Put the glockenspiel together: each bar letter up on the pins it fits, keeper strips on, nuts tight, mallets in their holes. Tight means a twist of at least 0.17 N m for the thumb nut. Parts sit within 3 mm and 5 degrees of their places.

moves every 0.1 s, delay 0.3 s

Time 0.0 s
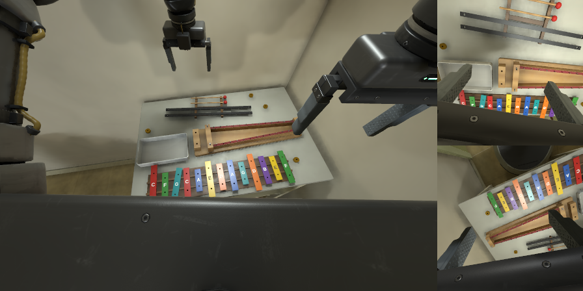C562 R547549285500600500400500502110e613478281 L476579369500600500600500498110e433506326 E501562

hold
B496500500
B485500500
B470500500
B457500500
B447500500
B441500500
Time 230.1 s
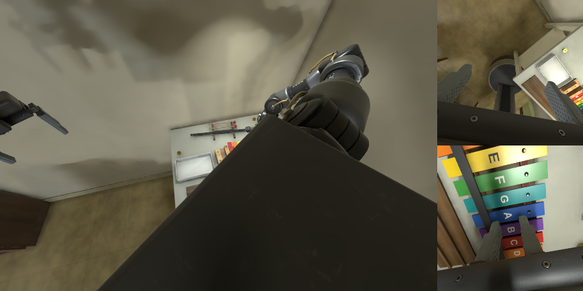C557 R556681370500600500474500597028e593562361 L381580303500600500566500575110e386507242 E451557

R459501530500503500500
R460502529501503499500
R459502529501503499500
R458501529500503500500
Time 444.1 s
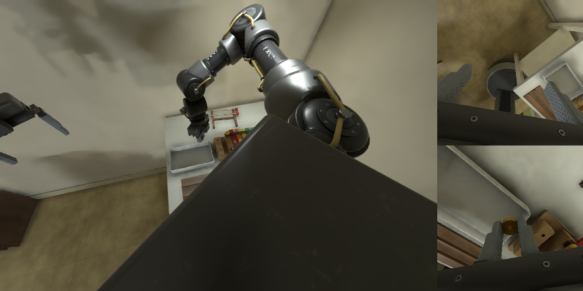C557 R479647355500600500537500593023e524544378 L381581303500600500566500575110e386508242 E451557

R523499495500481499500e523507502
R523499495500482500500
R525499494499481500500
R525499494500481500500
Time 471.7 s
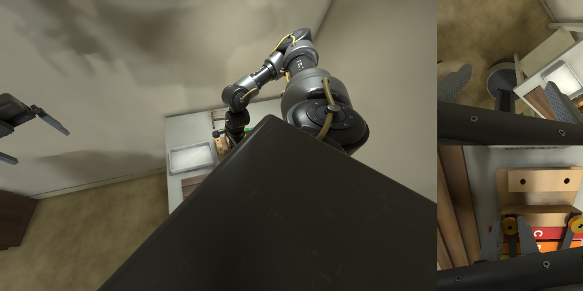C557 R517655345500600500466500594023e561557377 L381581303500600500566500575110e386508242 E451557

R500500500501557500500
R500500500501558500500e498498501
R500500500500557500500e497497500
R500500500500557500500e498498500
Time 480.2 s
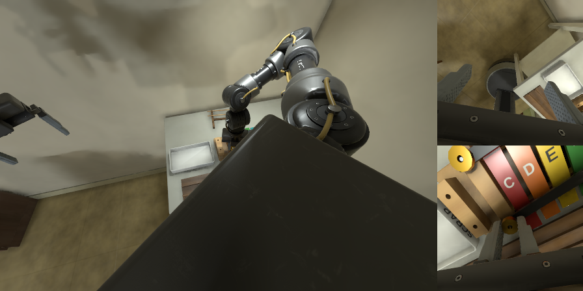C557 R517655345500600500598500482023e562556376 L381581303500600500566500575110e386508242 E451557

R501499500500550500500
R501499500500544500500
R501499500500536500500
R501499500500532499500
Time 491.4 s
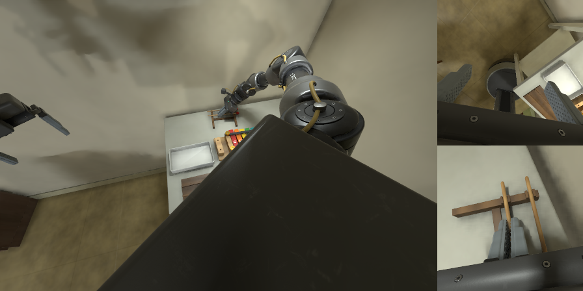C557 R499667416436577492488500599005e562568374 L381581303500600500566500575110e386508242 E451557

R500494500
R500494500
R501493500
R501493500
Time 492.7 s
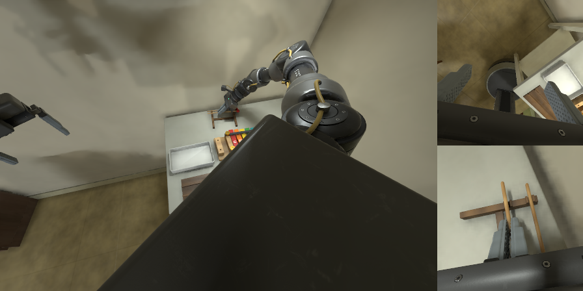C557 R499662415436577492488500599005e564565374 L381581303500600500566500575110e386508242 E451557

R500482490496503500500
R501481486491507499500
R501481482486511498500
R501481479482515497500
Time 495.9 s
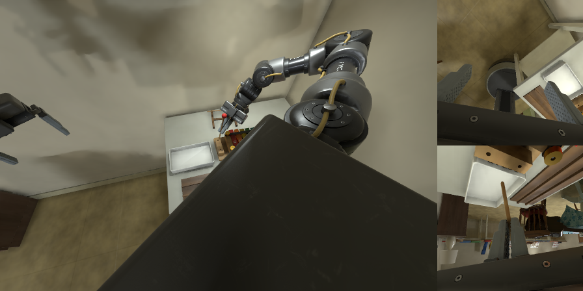C557 R501631351444565449574513434005e591552363 L381581303500600500566500575110e386508242 E451557

R500513495
R500510497500500500500
R500506498
R500504499
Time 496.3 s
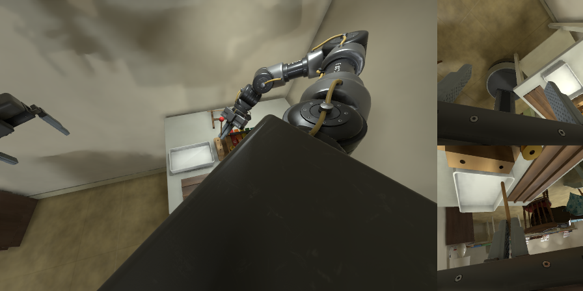C557 R501635347444564447569500427005e591553364 L381581303500600500566500575110e386508242 E451557

R500503500
R500503500
R500503500
R500503500e498498502
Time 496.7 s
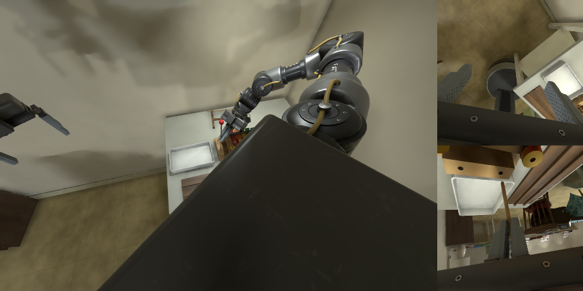C557 R501637346444564447569500428005e590554364 L381581303500600500566500575110e386508242 E451557

R500502500e497497502
R499501500
hold
hold
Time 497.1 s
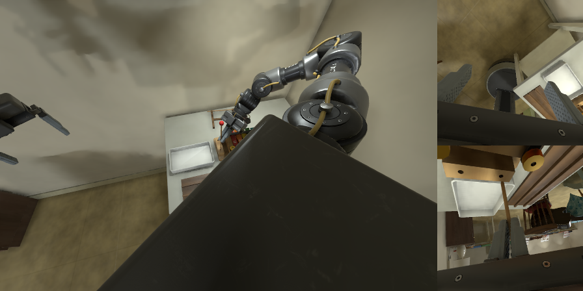C557 R501639346444564447569500428005e589555365 L381582303500600500566500575110e386508242 E451557

hold
R501501500
hold
R501502499
R500503499
R500503499
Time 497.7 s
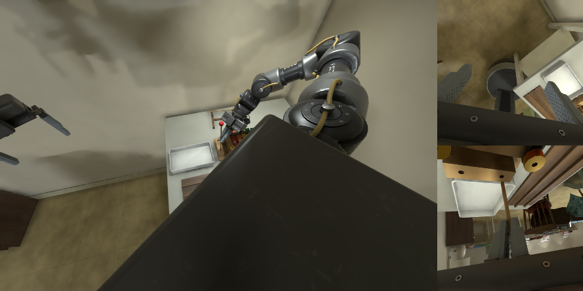C557 R501639346444564447569500428005e588554365 L381582303500600500566500575110e386508242 E451557

R499503500
R500503500
R500503500
R500503500
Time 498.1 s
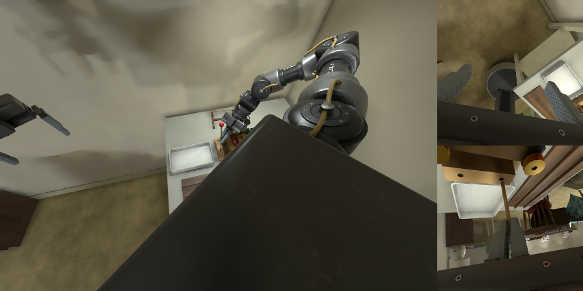C557 R501641346444564447569500428005e588555365 L381582303500600500566500575110e386508242 E451557

R500503500
R500503500
R500503500
R500503500
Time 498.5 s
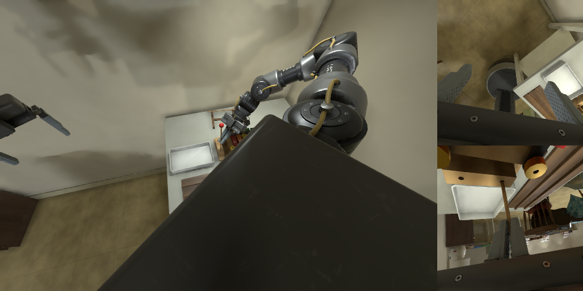C557 R501642346444564447569500428005e587555366 L381582303500600500566500575110e386508242 E451557

R500504500
R500504500
R500504499
R500505499
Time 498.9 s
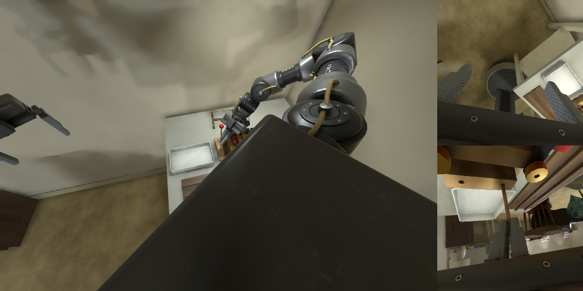C557 R501643346444564447569500428005e587556366 L381582303500600500566500575110e386508242 E451557

R500506500
R500505500
R500505500
R500504500
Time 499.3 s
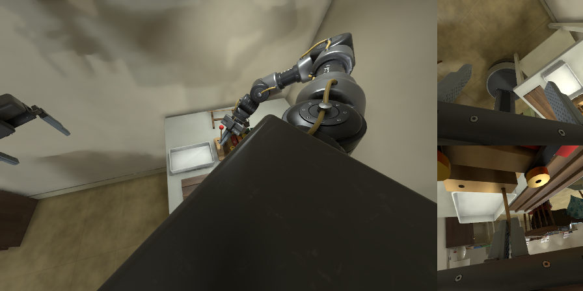C557 R501645346444564447569501428005e586556366 L381582303500600500566500575110e386508242 E451557

R500504500
R500503500
R500503500
hold
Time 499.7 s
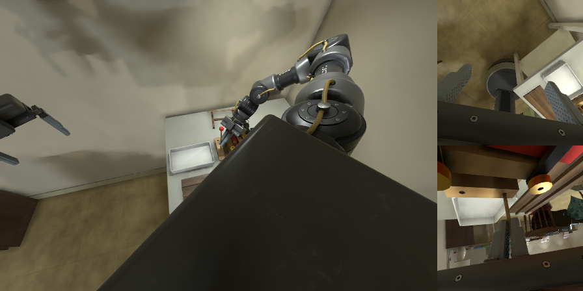C557 R501647346444564447569500428005e585557367 L381582303500600500566500575110e386508242 E451557

hold
hold
R500501499
hold
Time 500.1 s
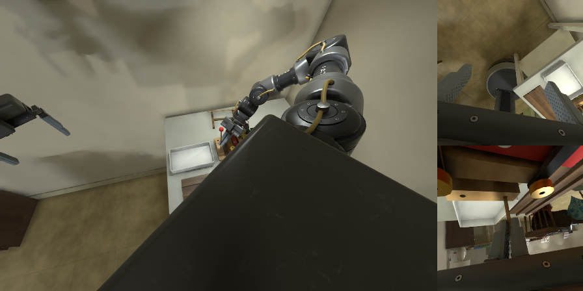C557 R501649346444564447569500428005e584558367 L381582303500600500566500575110e386508242 E451557

R500502499
R500502500
R500503500
R500503500
R500503500
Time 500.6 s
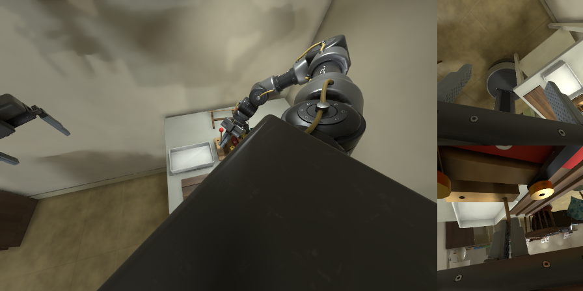C557 R501649346444564447569500428005e584558367 L381582303500600500566500575110e386508242 E451557

R500502500
R500503500
hold
R500504500
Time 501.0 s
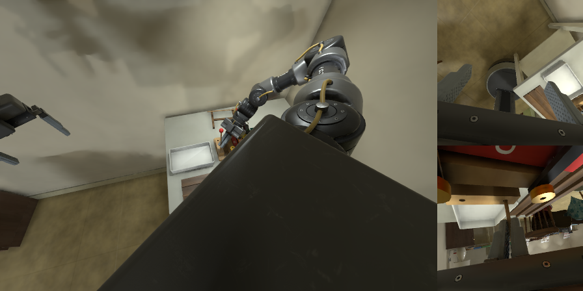C557 R501650346444564447569500428005e583559368 L381582303500600500566500575110e386508242 E451557

hold
R500504499
hold
hold
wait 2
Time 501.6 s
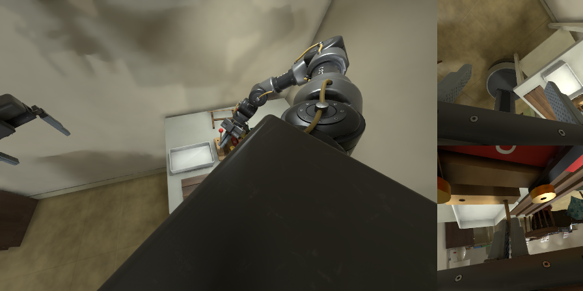C557 R501650346444563447569501428005e583559368 L381582303500600500566500575110e386508242 E451557

R501502500
hold
R501501500500500499514
R501501500500500499512
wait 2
R500500500
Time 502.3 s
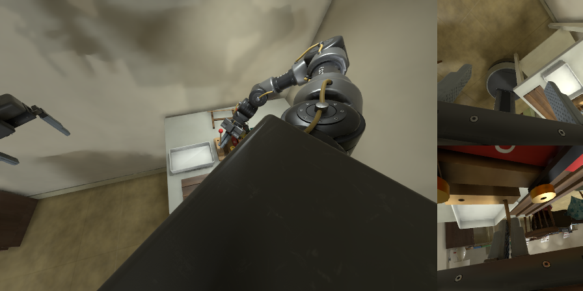C557 R501650346444563447569500428005e583559368 L381582303500600500566500575110e386508242 E451557

hold
hold
R502498502
R504497504
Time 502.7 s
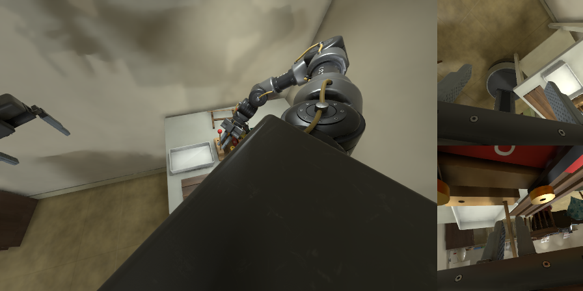C557 R501651346444564447569500428017e583559368 L381582303500600500566500575110e386508242 E451557

R507493507
R510489510
R512483513501499501500
R512480515503498502500
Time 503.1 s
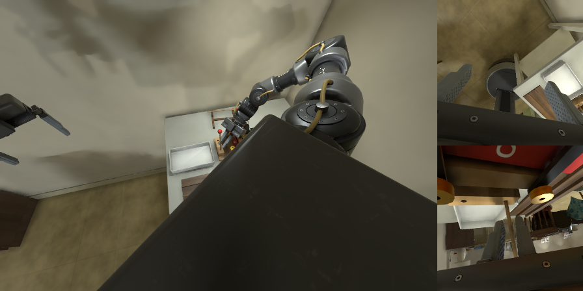C557 R502650347444564447569500428017e584558367 L381582303500600500566500575110e386508242 E451557

R507483519510494506500
R502490523516489510500
R498495526520487512500
R497497525520487513500
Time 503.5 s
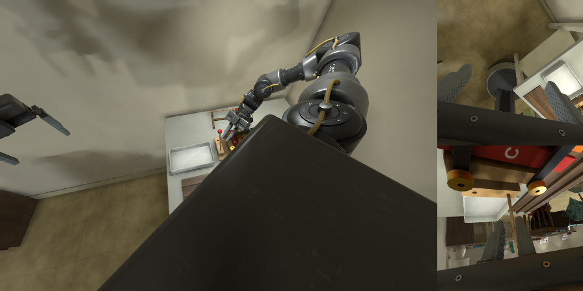C557 R507643353444564448570504429017e589555365 L381582303500600500566500575110e386508242 E451557

R496498524521486512500
R496499523521486512500
R496500521521486511500
R496501519522486510500
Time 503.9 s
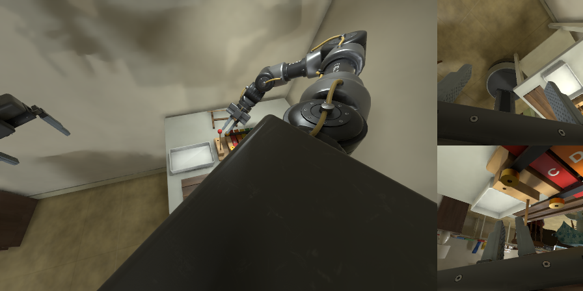C557 R507641363441568456578535448017e591554363 L381582303500600500566500575110e386508242 E451557

R496501518522485508500
R497501518522485508500
R497501518522485508500
R498502518522486508500
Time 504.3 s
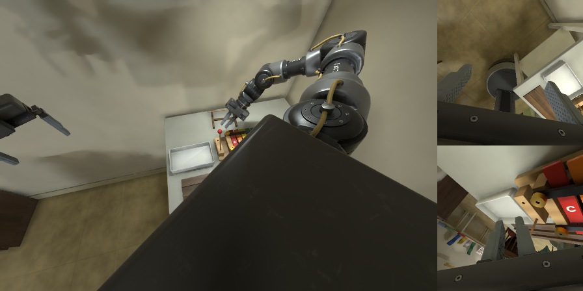C557 R505641371439571465579558479017e590553364 L381582303500600500566500575110e386508242 E451557

R497501517522486508500
R497501518522485508500
R497501517522485507500
R498502517522485506500
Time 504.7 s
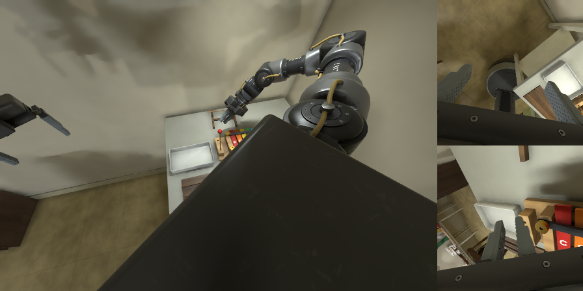C557 R504641379437573474572567515017e590553364 L381582303500600500566500575110e386508242 E451557

R498503517523485504500
R498504517523485503500
R497504516522485503500
R498504517522484502500
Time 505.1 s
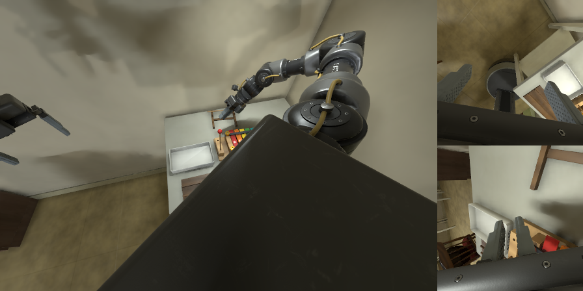C557 R503642386435574484559563551017e590554364 L381582303500600500566500575110e386508242 E451557

R498503518523484502500
R497503518523485502500
R497503518523485502500e495499503 Le501500500
R497504519523485502500
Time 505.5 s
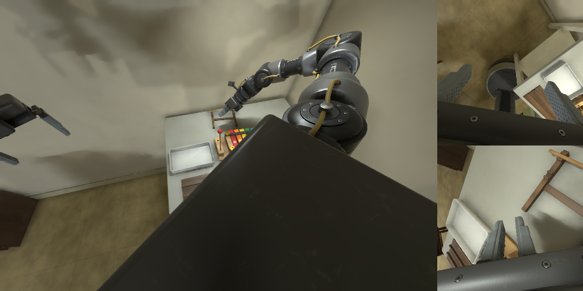C557 R502644393435575493542543580017e588554365 L381582303500600500566500575110e386508242 E451557

R497504522523485501500
R498508523522485499500
R498508525523485498500
R498509525523485497500
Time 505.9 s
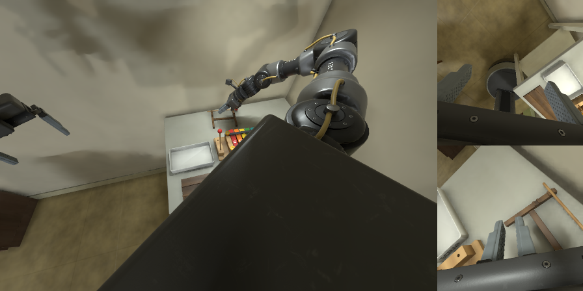C557 R501645401433574503521515597017e587554366 L381581303500600500566500575110e386508242 E451557

R496511526522486498500
R496515526519488498500
R496521524513492499500
R497524520506496499500
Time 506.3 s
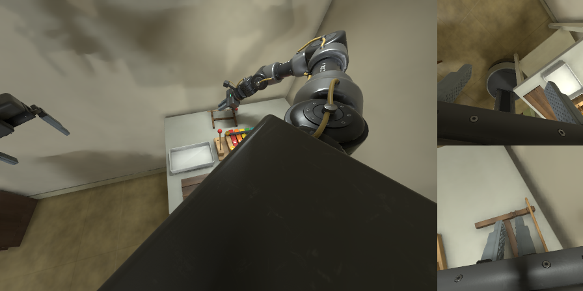C557 R499648412433573513499482598017e582556368 L381581303500600500566500575110e386508242 E451557

R498523514
R499519510
R500512506
R500507503
